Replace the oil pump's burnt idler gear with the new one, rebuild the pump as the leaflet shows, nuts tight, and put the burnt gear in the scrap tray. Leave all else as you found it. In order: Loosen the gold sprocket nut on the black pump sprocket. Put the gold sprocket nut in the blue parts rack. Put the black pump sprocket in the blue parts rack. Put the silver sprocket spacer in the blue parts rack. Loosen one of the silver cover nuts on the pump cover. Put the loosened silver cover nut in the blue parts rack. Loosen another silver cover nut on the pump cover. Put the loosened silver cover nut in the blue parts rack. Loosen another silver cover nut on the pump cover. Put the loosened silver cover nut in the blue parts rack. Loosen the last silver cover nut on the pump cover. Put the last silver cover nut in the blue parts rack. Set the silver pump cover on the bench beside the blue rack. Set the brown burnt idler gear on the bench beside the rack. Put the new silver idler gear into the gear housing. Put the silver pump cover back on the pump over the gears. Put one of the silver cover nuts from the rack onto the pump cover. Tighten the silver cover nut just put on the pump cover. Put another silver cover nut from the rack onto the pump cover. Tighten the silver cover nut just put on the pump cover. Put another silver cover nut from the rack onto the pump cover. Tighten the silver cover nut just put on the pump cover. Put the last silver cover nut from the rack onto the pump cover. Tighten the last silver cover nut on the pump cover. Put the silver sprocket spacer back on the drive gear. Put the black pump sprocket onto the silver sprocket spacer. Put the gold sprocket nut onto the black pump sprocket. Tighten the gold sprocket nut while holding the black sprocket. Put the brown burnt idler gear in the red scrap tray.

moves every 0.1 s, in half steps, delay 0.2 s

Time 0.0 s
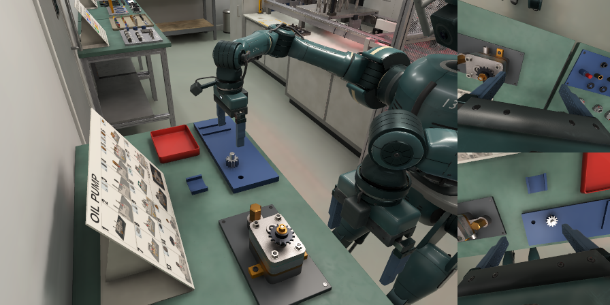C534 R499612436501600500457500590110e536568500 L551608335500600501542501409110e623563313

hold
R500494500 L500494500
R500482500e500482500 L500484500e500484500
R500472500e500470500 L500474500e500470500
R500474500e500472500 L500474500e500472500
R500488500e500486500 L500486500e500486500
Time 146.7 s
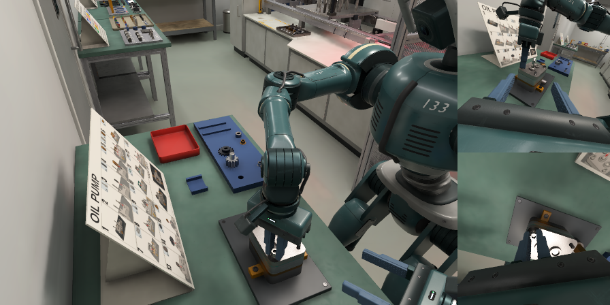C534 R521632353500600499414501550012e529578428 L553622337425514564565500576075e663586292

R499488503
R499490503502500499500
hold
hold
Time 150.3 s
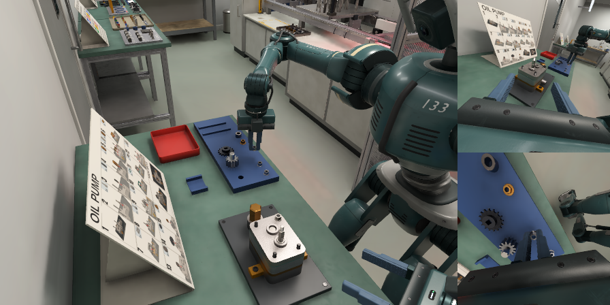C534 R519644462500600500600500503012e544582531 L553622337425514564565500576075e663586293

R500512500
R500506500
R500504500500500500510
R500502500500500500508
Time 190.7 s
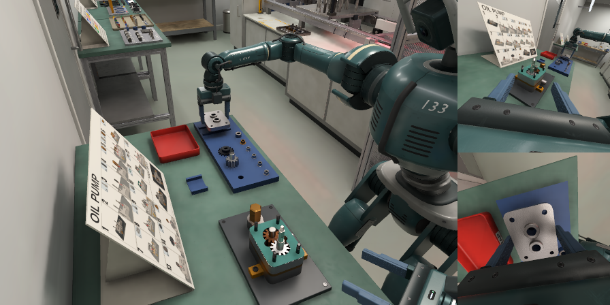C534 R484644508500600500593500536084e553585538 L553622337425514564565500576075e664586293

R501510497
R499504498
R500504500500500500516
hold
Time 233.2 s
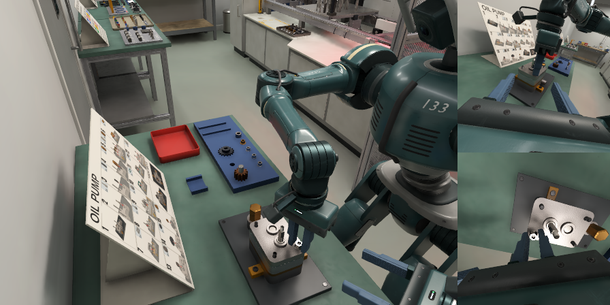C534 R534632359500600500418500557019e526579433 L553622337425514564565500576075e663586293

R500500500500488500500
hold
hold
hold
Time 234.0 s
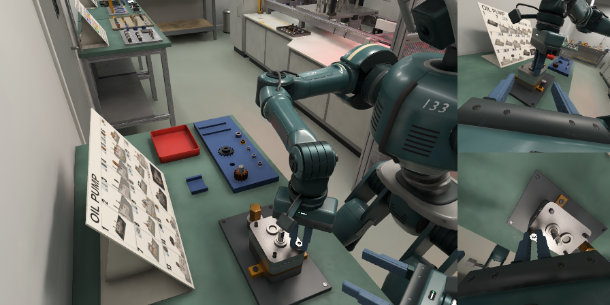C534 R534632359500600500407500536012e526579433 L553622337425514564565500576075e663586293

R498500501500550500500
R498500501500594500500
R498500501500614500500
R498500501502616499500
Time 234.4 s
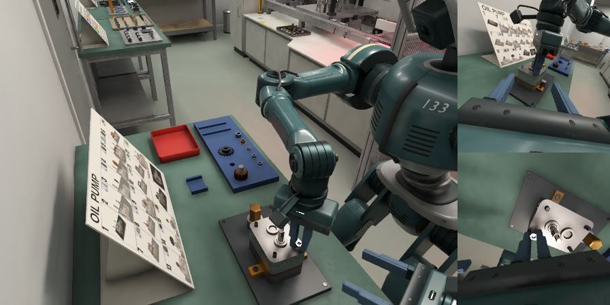C534 R534632359500600500419500559012e526579433 L553622337425514564565500576075e663586293

R498500501501618497500
R498500501500618500500
R498500501500616500500
R498500501500614500500
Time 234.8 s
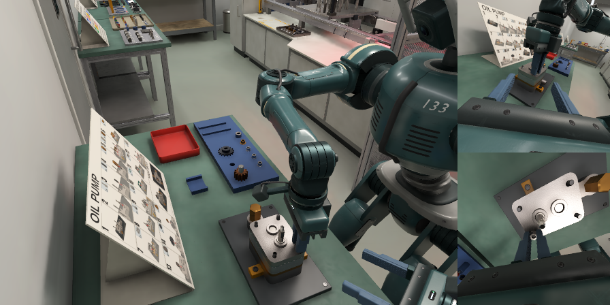C534 R534633359500600500496500600012e526579433 L553622337425514564565500576075e663586293

R498500501500616500500
R498500501500616500500
R498500501502616499500e502490499
R498500501502616499500
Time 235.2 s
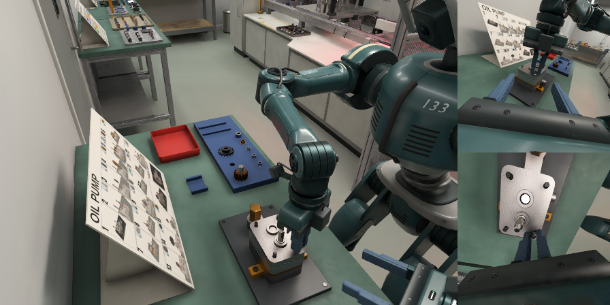C534 R534633359500600500575500566012e526577433 L553622337425514564565500576075e663586293

R498500501500616500500
R500500500500616500500
R500500500499616498500
R500500500499616498500e502488499
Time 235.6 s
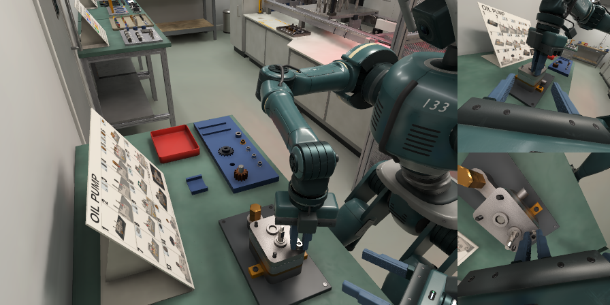C534 R534633359500600500599500483012e526576433 L553622337425514564565500576075e663585292

R500500500502616499500
R500500500502616499500
R500500500499616498500
R500500500499614498500
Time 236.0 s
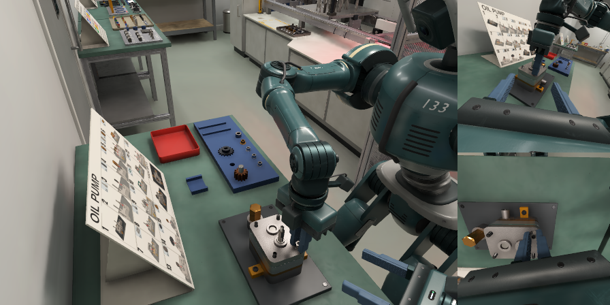C534 R534633359500600500548500413012e527573433 L553622337425514564565500576075e663586293

R500500500501616497500
R500500500502614499500e506480499
R500500500500602500500
R500500500500584500510
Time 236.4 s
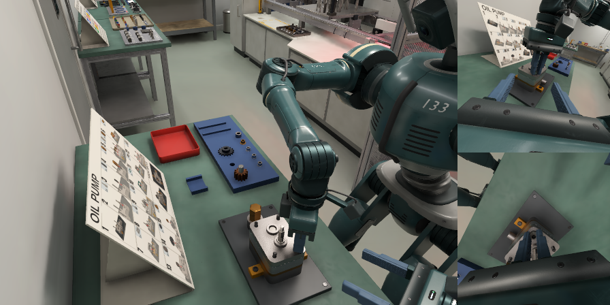C534 R534633359500600500463500407012e527571433 L553622337425514564565500576075e663586293

R500500500500548500507
R500500500500516500500
hold
hold
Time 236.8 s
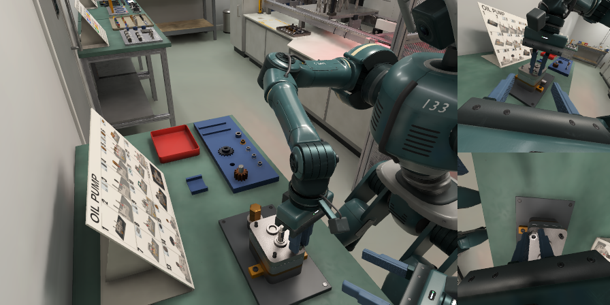C534 R534633359500600500422500437019e528568432 L553622337425514564565500576075e663586293

hold
R500500500500450500500
R500500500500402500500
R500500500500390500500
R500500500500390500500
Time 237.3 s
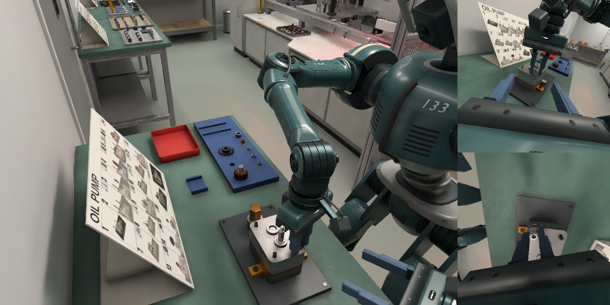C534 R534633359500600500441500419019e527570433 L553622337425514564565500576075e663586293

R500500500499388503500
R498500501499388503500
R500500500500388500500
R500500500500388500500
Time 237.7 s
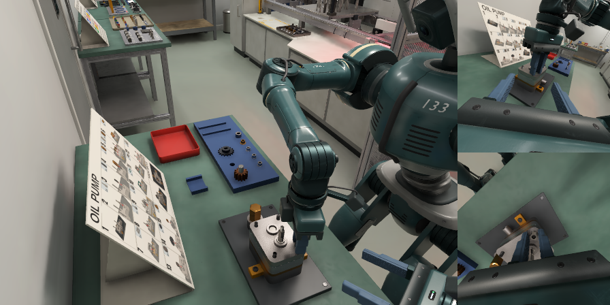C534 R534633359500600500512500401019e527572433 L553622337425514564565500576075e663586293

R500500500498388501500
R500500500498386501500
R500502500501388502500
R500500500501390502500
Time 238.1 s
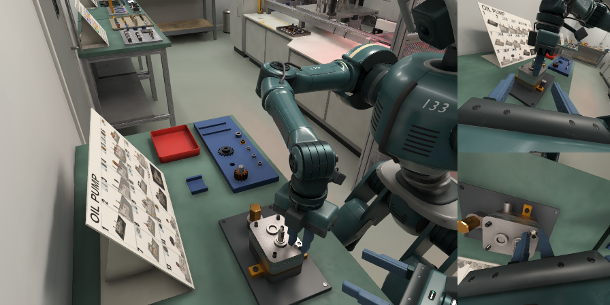C534 R534633359500600500583500444019e526574433 L553622337425514564565500576075e663586293

R500500500500388500500
R500500500498388501500
R500500500498388501500
R500500500500388500500
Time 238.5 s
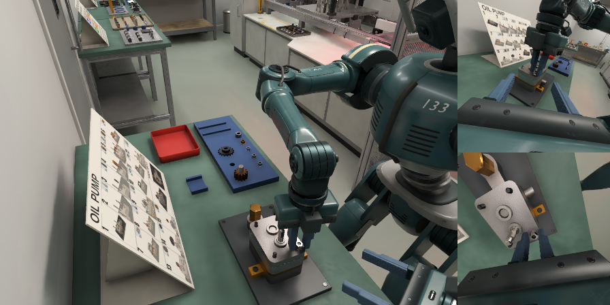C534 R534633359500600500596500527019e526576433 L553622337425514564565500576075e663586293

R500500500501386502500
R500500500501388502500
R500500500500388500500
R500502500500386500500
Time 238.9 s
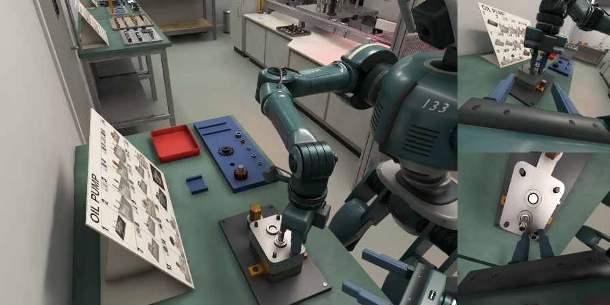C534 R534633359500600500542500591019e526577433 L553622337425514564565500576075e663586293

R500500500498388501500
R500500500498388501500
R500500500501390502500
R500500500501394502500
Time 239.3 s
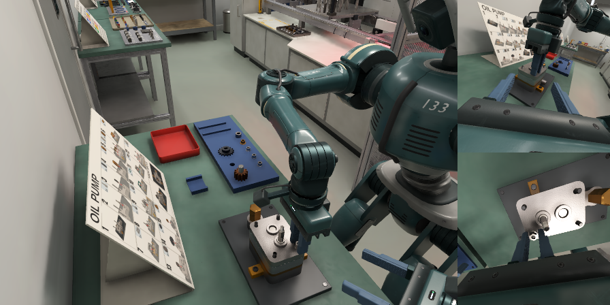C534 R534633359500600500458500591019e526579433 L553622337425514564565500576075e663586293

R500500500500428500500
R500500500500468500487
R500500500500490500500
hold
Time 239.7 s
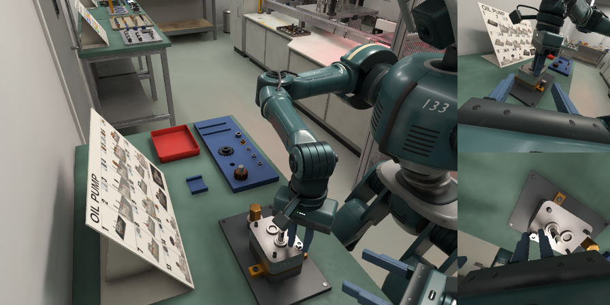C534 R534633359500600500408500538019e526579433 L553622337425514564565500576075e663586293

hold
R498500501500510500500
R498500501500550500500
R498500501500594500500
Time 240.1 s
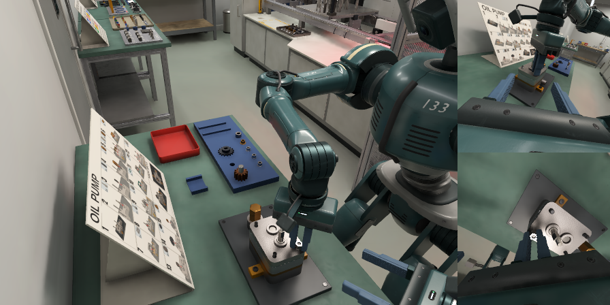C534 R534633359500600500407500536012e526579433 L553622337425514564565500576075e663586293

R498500501500614500500
R498500501502616499500
R498500501501616497500
R498500501500618500500
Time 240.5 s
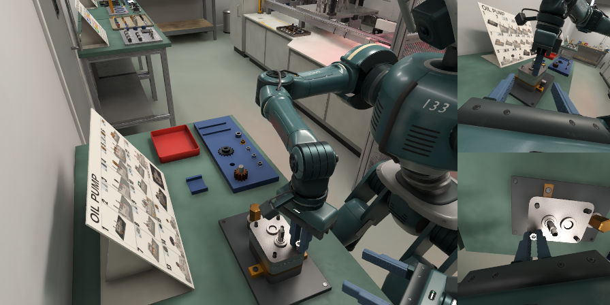C534 R534633359500600500443500582012e526579433 L553622337425514564565500576075e663586293

R498500501500616500500
R498500501500616500500
R498500501502616499500
R498500501502616499500
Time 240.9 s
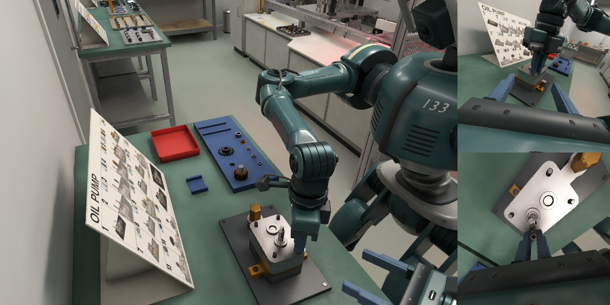C534 R534633359500600500528500596012e526578433 L553622337425514564565500576075e663586293

R498500501500616500500
R498500501500616500500
R498500501500618500500e501488502
R498500501500616500500
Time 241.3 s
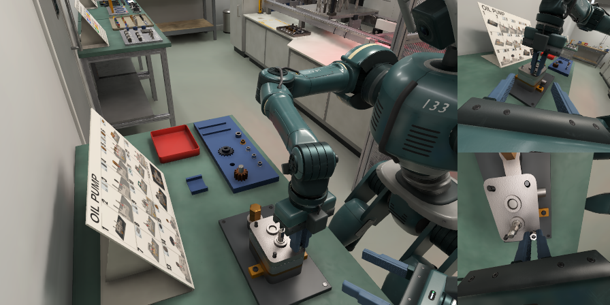C534 R534633359500600500592500538012e526577433 L553622337425514564565500576075e663586293

R498500501501614497500
R500500500501616497500
R500500500500618500500
R500500500500618500500
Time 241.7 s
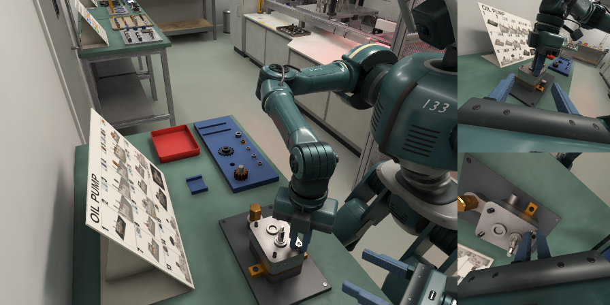C534 R534633359500600500588500452012e526575433 L553622337425514564565500576075e663586293

R500500500500616500500e504484498
R500500500499614498500
R500500500501614497500
R500500500501614497500
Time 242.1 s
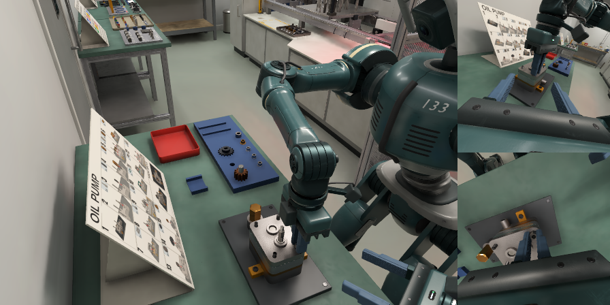C534 R534633359500600500506500400012e527572433 L553622337425514564565500576075e663586293

R500500500500602500500
R500500500500584500510
R500500500500550500507
R500500500500516500500
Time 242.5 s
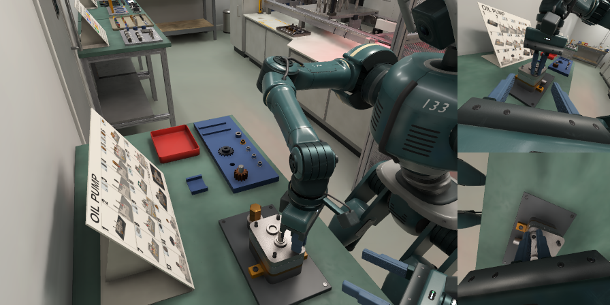C534 R534633359500600500438500422012e527570433 L553622337425514564565500576075e663586293

hold
hold
hold
R500500500500452500500
R500500500500404500500
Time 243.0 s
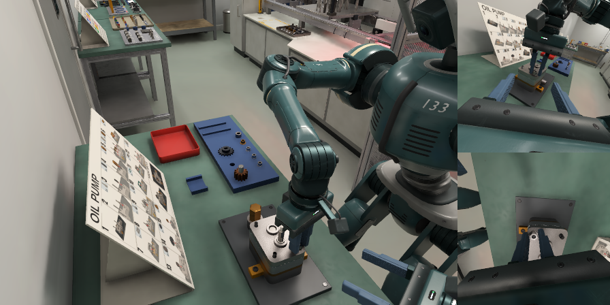C534 R534633359500600500422500437019e527569433 L553622337425514564565500576075e663586293

R500500500500390500500
R500500500501388502500
R500500500499388503500
R500500500498388501500
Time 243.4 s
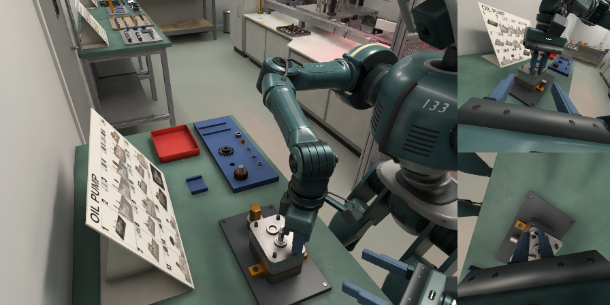C534 R534633359500600500469500405019e527571433 L553622337425514564565500576075e663586293

R498500501500388500500
R500500500500388500500
R502500499501388502500
R500500500499388503500
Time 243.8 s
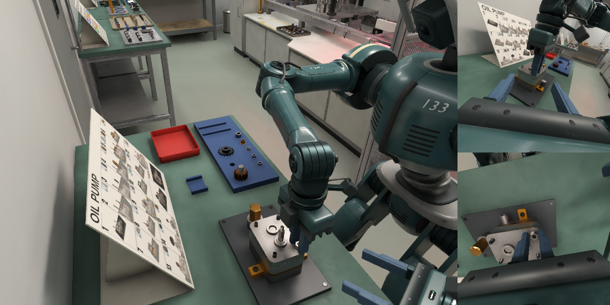C534 R533633359500600500552500415019e526574433 L553622337425514564565500576075e663586293

R500500500498388501500
R498502501500388500500
R500502500500388500500
R502500499500386500500
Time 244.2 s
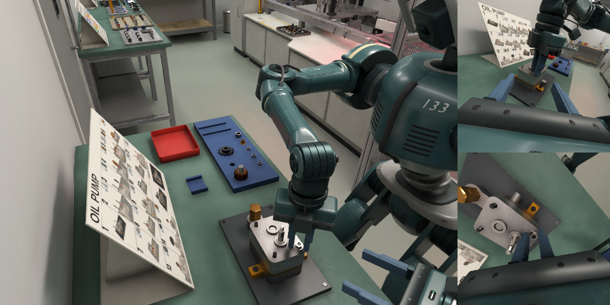C534 R534633359500600500599500484019e526576433 L553622337425514564565500576075e663586293

R500498500501388502500
R500500500498390501500
R500502500498388501500
R498500501501388502500
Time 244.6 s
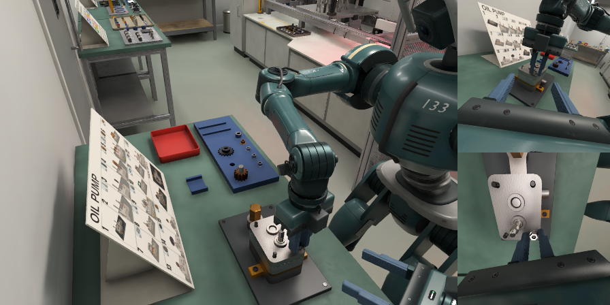C534 R534633359500600500576500565019e526577433 L553622337425514564565500576075e663586293

R500500500501386502500
R502500499500386500500
R500500500500388500500
R498500501500388500500
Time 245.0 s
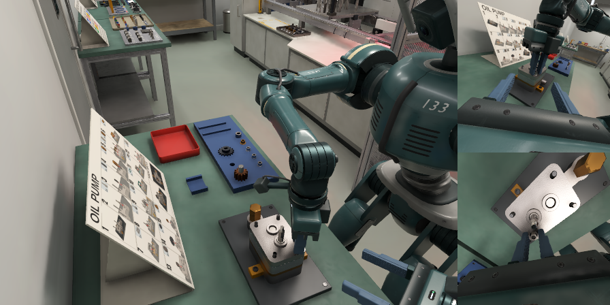C534 R534633359500600500500500600019e526578433 L553622337425514564565500576075e663586293

R500500500500388500500
R500500500498396501500
R500500500498432501500
R500500500500468500487
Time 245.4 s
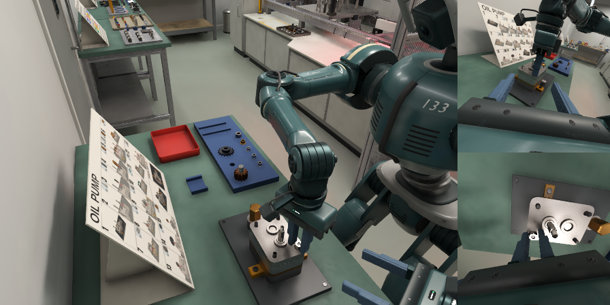C534 R534633359500600500424500565019e526579433 L553622337425514564565500576075e663586293

hold
R500500500501498502500
hold
R498500501500508500500
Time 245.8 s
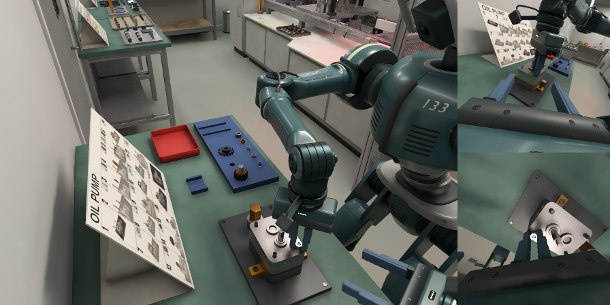C534 R534633359501600500407501536013e526580433 L553622337425514564565500576075e663586293

R498500501500550500500
R498500501500594500500
R498500501502614499500
R498500501502618499500
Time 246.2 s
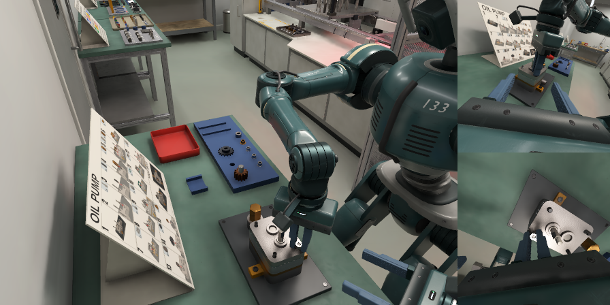C534 R534633359500600500414500550012e526580433 L553622337425514564565500576075e663586293

R498500501500618500500
R498500501500618500500
R498500501499616498500
R498500501499618498500
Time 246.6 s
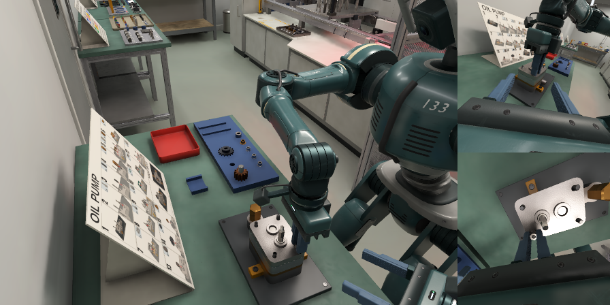C534 R534633359500600500484500599012e526579433 L553622337425514564565500576075e663586293

R498500501502616499500
R498500501502616499500
R498500501500616500500
R498500501500616500500e501486502
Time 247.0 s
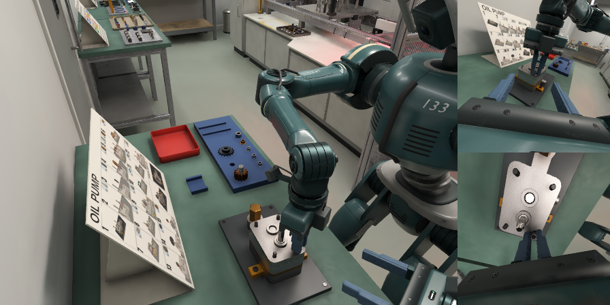C534 R534633359500600500567500574012e526578433 L553622337425514564565500576075e663586293

R498500501500616500500
R498500501502614499500
R498500501501616497500
R500500500500616500500
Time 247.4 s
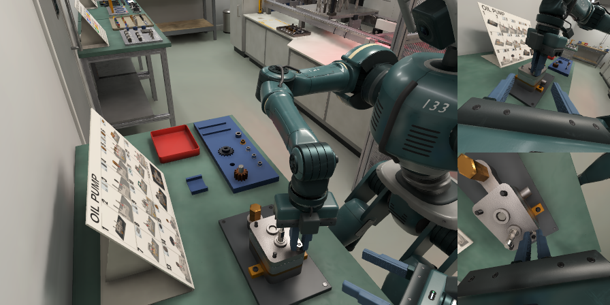C534 R534633359500600500600500494012e526576433 L553622337425514564565500576075e663586293

R500500500500616500500
R500500500500616500500
R500500500500616500500
R500500500499614498500
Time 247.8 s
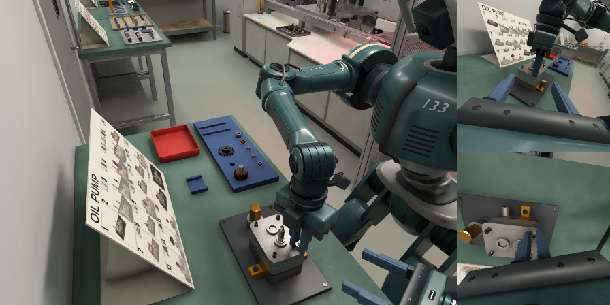C534 R534633359500600500548500412012e526574433 L553622337425514564565500576075e663586293

R500500500499614498500e503484501
R500500500501614497500
R500500500501602497500
R500500500500584500510
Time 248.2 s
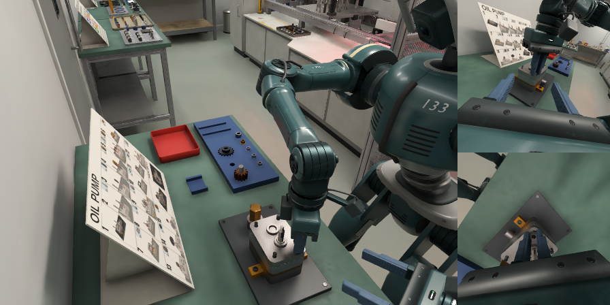C534 R534633359500600500473500404012e527572433 L553622337425514564565500576075e663586293

R500500500500548500507
R500500500500514500500
hold
R500500500500500500500
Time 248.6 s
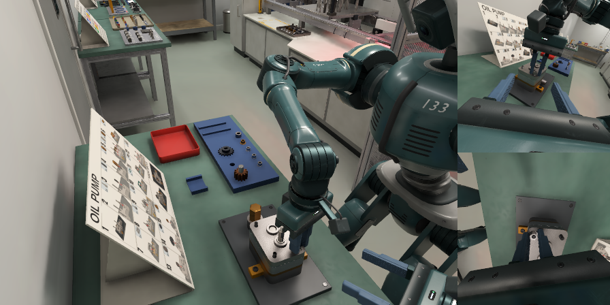C534 R534633359500600500423500436019e527570433 L553622337425514564565500576075e663586293

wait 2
R500500500500452500500
R500500500500404500500
R500500500500390500500
R500500500500388500500
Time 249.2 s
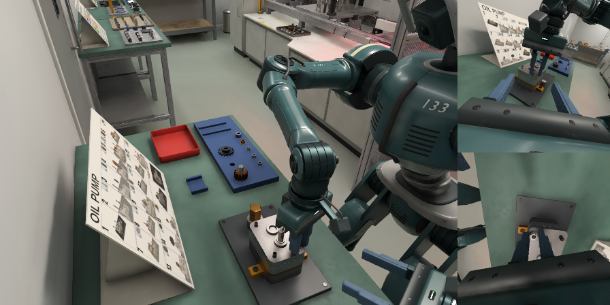C534 R534633359500600500433500426019e527570433 L553622337425514564565500576075e663586293

R500500500498388501500
R500500500499388503500
R498500501499388503500
R500500500500386500500
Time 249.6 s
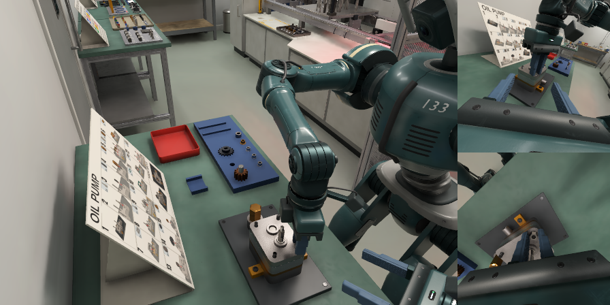C534 R534633359501600500511500401019e527573433 L553622337425514564565500576075e663586293

R500500500500388500500
R500500500501388502500
R500500500499388503500
R502500499498388501500
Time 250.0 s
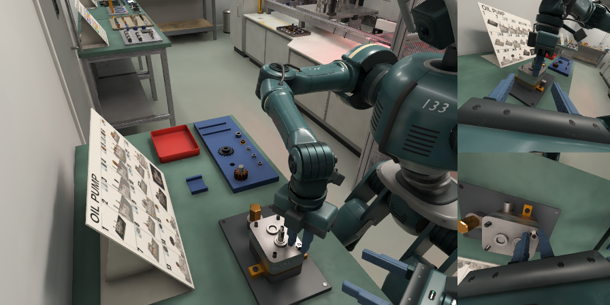C534 R533633359500600500583500444019e526575433 L553622337425514564565500576075e663586293

R500500500500388500500
R500500500500386500500
R500500500500388500500
R500500500501388502500
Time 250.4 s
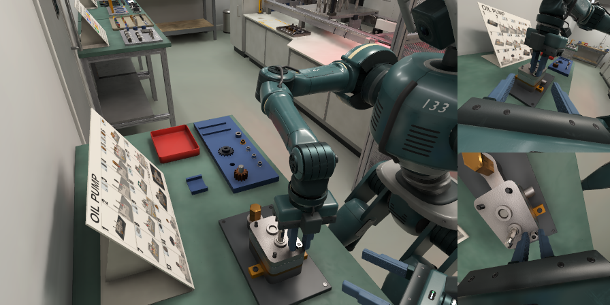C534 R534633359500600500593500537019e526577433 L553622337425514564565500576075e663586293

R500502500499388503500
R500502500498388501500
R500500500500388500500
R500500500500388500500
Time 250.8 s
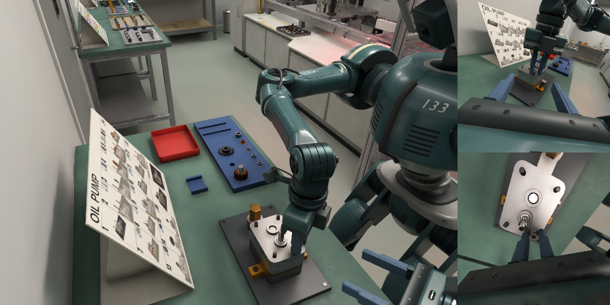C534 R534633359500600500542500591019e526578433 L553622337425514564565500576075e663586293

R500500500500388500500
R498500501501388502500
R500500500501388502500
R500500500500394500500
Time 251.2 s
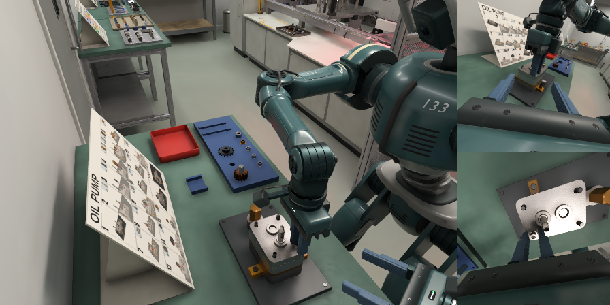C534 R534633359500600500459500591019e526579433 L553622337425514564565500576075e663586293

R500500500500430500500
R500500500500470500487
R502500499500490500500
R500500500
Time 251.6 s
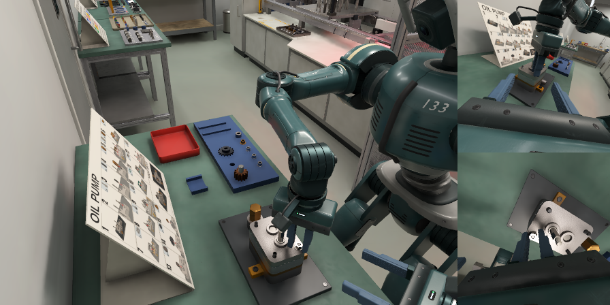C534 R533633359500600500408500538019e526580433 L553622337425514564565500576075e663586293

hold
hold
hold
R498500501500550500500
R498500501500598500500
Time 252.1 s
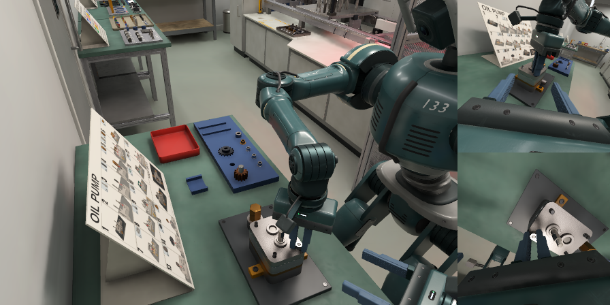C534 R534633359500600500407500536012e526580433 L553622337425514564565500576075e663586293

R498500501500614500500
R498500501500616500500
R498500501500616500500
R498500501499616498500
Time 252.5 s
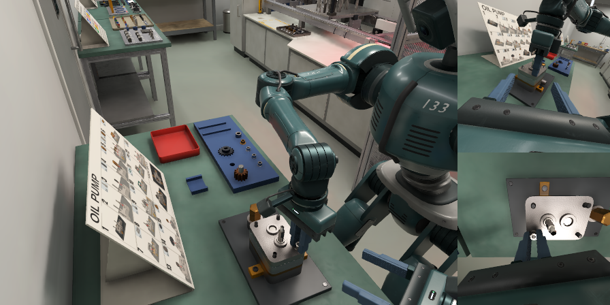C534 R534633359500600500453500588012e526579433 L553622337425514564565500576075e663586293

R498500501499616498500
R498500501502616499500
R498500501502616499500
R498500501500616500500
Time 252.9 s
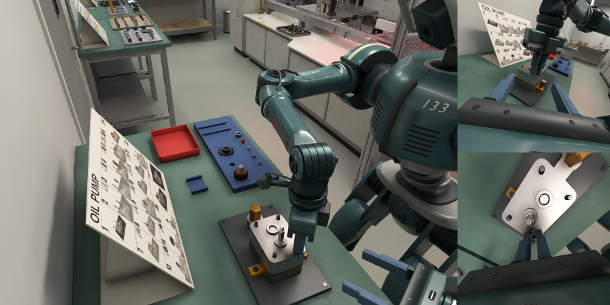C534 R534633359500600500539500592012e526579433 L553622337425514564565500576075e663586293

R498500501500618500500
R498500501500616500500
R498500501499616498500e501484502
R498500501501616497500
